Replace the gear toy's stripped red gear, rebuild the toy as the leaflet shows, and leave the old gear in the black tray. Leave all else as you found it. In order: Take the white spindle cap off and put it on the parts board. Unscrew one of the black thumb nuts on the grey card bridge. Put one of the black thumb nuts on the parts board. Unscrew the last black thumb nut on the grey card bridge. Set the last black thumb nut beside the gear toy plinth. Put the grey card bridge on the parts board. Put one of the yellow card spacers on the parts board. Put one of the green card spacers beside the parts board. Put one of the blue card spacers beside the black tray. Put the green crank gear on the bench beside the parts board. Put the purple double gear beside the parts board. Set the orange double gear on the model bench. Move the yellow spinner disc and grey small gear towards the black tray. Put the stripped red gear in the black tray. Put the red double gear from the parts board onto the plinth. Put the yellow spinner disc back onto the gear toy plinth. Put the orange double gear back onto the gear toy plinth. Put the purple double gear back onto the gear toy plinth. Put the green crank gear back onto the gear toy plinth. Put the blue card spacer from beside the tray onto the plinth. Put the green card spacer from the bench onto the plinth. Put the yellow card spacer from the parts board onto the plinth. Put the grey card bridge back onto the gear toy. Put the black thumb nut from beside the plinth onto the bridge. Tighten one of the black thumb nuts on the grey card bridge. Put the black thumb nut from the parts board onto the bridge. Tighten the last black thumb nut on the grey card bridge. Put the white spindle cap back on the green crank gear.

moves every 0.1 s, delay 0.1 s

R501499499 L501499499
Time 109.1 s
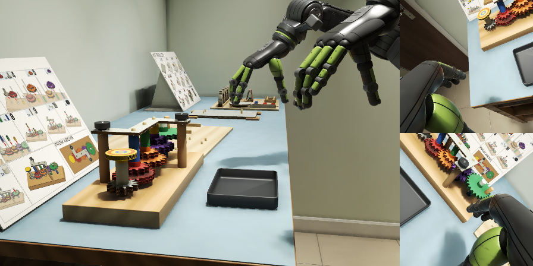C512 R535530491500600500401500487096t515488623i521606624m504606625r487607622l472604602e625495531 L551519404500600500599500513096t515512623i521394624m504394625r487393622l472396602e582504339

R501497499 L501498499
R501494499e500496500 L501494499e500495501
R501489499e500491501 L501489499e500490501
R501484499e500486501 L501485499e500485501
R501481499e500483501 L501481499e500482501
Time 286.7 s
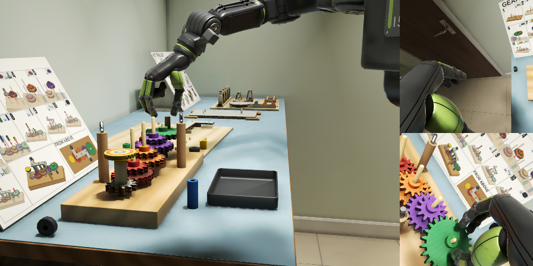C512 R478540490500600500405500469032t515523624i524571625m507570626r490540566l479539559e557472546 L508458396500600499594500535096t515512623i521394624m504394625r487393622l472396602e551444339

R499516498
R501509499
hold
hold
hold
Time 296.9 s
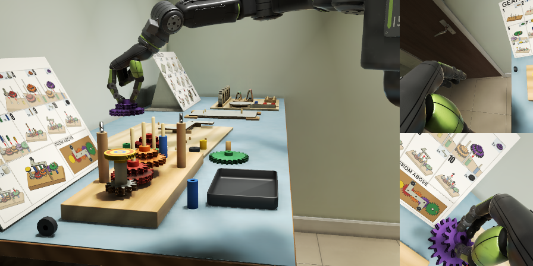C512 R451534514501600500401501514014t515532624i524562626m506560625r490542556l478541551e545470541 L508458396500600499594500535096t515512623i521394624m504394625r487393622l472396602e551444339

R479521536500509501500 Le501497501
R479519537500510501500
R482522538501510500500
R481522536501510501500
R482524533500511501500
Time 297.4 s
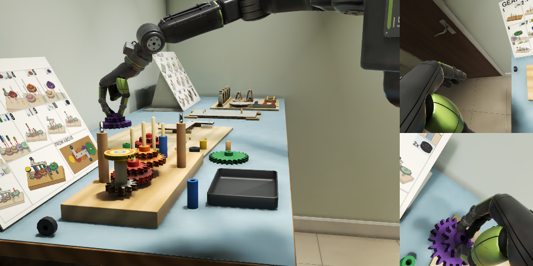C512 R441545533501600500404501529014t515532624i524562626m506560625r490542556l478541551e537470536 L508459396500600499594500535096t515512623i521394624m504394625r487393622l472396602e552443339

R486524524500512501500
R492523515501512501500
R497519506501507501500
R501513501
R502506499500501500500
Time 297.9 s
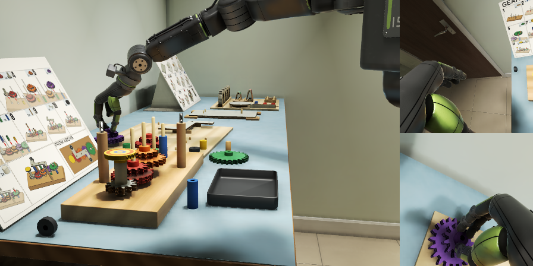C512 R434558546500600500411500547014t515532624i524562626m506560625r490542556l478541551e526476527 L507459396500600499594500535096t515512623i521394624m504394625r487393622l472396602e552443339

hold
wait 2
Rt501508498i499495499m500498499
Rt500501500i500501500m500500501
Rt500498500i500502500m500502500
Rt500496500i500504500m500504500
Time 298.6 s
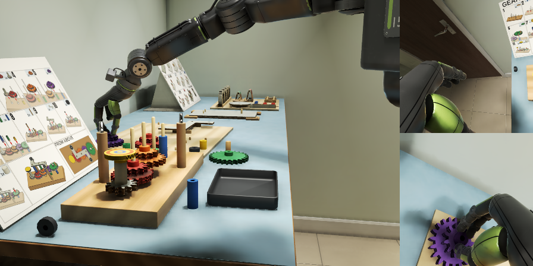C512 R434560546500600500412500547015t515531624i524562626m506561625r490542556l478541551e525478526 L508458396500600499594500535096t515512623i521394624m504394625r487393622l472396602e552443339

Rt500494500i500507500m500507500r500499502l500499501
Ri500508500m500507500r500497503l500498505
Ri500507500m501504500r500499506l500499504
Rr500499504
Ri499503500l501499504
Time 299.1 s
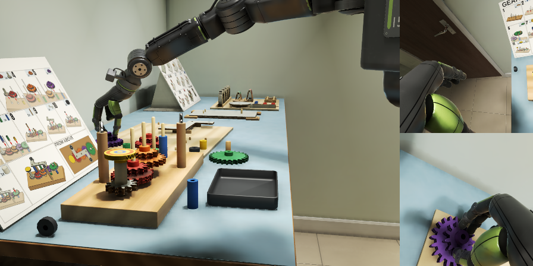C512 R434560546500600500412500547029t515525624i524569625m506569625r490540560l478540555e525478526 L508458396500600499594500535096t515512623i521394624m504394625r487393622l472396602e552443339

Rr500500502l501499504
R502494499r500500502
R502486499i500500501r500500502l500500502
R505479492500497500500i501498500r500500502
R510475480500493500500i501497500r500500502e513483514
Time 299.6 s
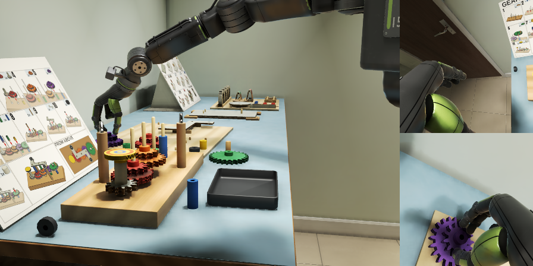C512 R434558546500600500412500547031t515524624i523572625m507569625r490540564l479539559e526476527 L507459396500600499594500535096t515512623i521394624m504394625r487393622l472396602e552443339

R515474469500491500500e518483517
R518476461500492500500i500499500e518489516
R519478456500493500500e516494513
R519479453500493500500e513496509
R521481453500494500500e510497506
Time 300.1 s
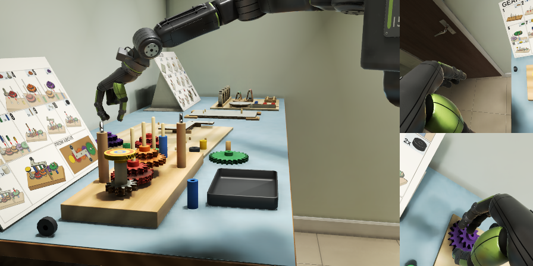C512 R441546529500600501406499535030t515524624i524569625m507569625r490540566l478539560e535469536 L508458396500600499594500535096t515512623i521394624m504394625r487393622l472396602e552443339

R521482454499495499500e507497505
R521484455499495499500e504498502
R522486455500494499500e500497499
R522487454500494500500
R521488453500495500500
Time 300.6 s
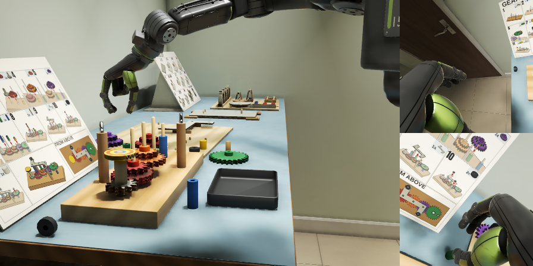C512 R452537504500600501403499524030t515524624i524569625m507569625r490540566l478539560e539468538 L508459396500600499594500535096t515512623i521394624m504394625r487393622l472396602e551443339

R520488453500495499500
R519487453499495499500
R520488454499494499500
R521489454500494500500e485492488
R521491455500493500500e482492484
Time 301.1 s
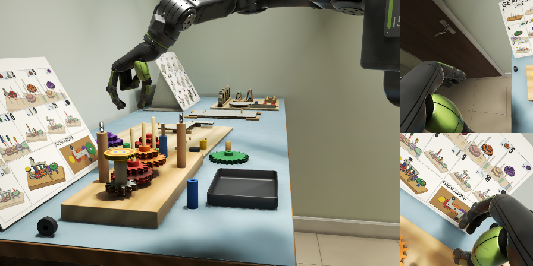C512 R462531478500600500401500514030t515524624i524569625m507569625r490540566l478539560e534466535 L507459396500600499594500535096t515512623i521394624m504394625r487393622l472396602e551443339

R519494457500492500500e482491483
R516500466500492500500e485496485
R511506478500493500500
R507508489500494499500
hold
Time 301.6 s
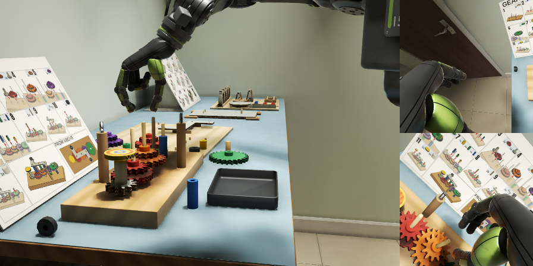C512 R470530458499600500400499501030t515524624i524569625m507569625r490540566l478539560e526463527 L507458396500600499594500535096t515512623i521394624m504394625r487393622l472396602e551443339

hold
hold
R501499499
R501503498
R501511496
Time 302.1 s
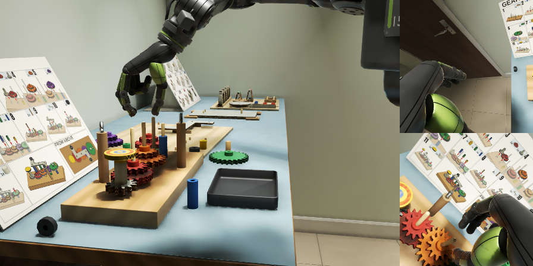C512 R471531457500600500400500498030t515524624i524569625m507569625r490540566l478539560e526464527 L508458396500600499594500535096t515512623i521394624m504394625r487393622l472396602e551443339

R500517495
R500521497
R501522498
R502523499
R502520499
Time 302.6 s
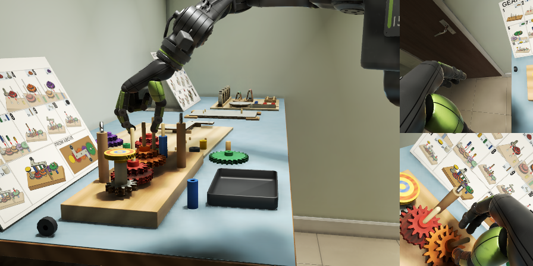C512 R470542456500600500400500498030t515524624i524569625m507569625r490540566l478539560e523468524 L507459396500600499594500535096t515512623i521394624m504394625r487393622l472396602e551443339

R501516499e496504495
R501510499e496502496
Re499501499
hold
hold
